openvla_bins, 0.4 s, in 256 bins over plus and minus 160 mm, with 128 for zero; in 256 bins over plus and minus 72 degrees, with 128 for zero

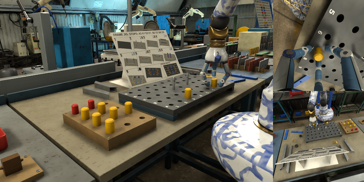R 331 -37 917, 2 96 29, -70 -19 69, 41, tips 0 -29 147, 24 14 146, -25 14 146. Base. Camera 298, -2 -96 -29

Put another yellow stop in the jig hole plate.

128 124 127 128 128 128 80 128 128 128 128 128 128 128 128 128 128 128 128
